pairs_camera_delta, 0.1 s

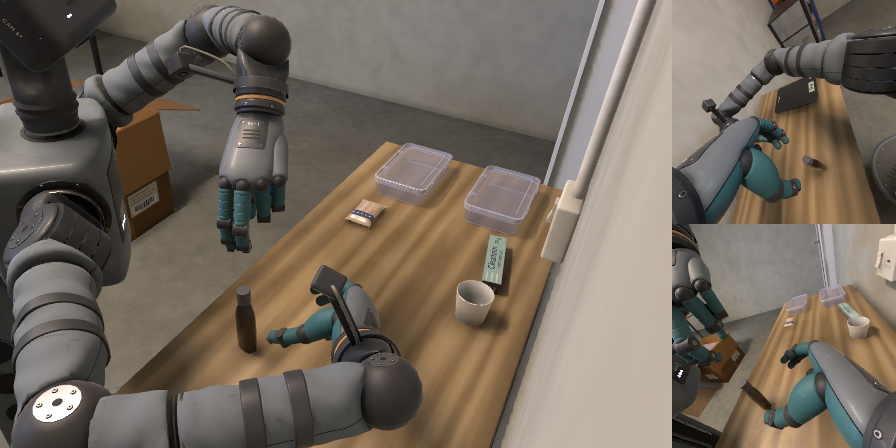R -43 111 666, -71 15 68, 57 -45 69, 74, tips 15 2 125, 24 92 125, 7 91 125, -10 40 66, -22 39 59. L -114 2 676, -4 82 57, 6 -57 82, 55, tips 15 -12 124, 24 -82 125, 6 -82 125, -10 -40 66, -22 -39 59. Camera 1346, 4 -82 -58

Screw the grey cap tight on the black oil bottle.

R: position x=+6 y=-3 z=-7 rotation rx=+0.0 ry=-0.1 rz=+0.0 grip=-1 thumb thumb_x=+0 thumb_y=+0 thumb_z=+0 index index_x=+0 index_y=+0 index_z=+0 middle middle_x=+0 middle_y=+0 middle_z=+0 ring ring_x=+0 ring_y=+1 ring_z=+0 little little_x=+1 little_y=+0 little_z=+0 | L: position x=+1 y=-10 z=+0 rotation rx=+0.3 ry=-4.5 rz=-3.1 grip=-1 thumb thumb_x=+0 thumb_y=+0 thumb_z=-1 index index_x=+0 index_y=+0 index_z=+0 middle middle_x=+0 middle_y=+0 middle_z=+0 ring ring_x=+0 ring_y=+0 ring_z=+0 little little_x=+0 little_y=+0 little_z=+0
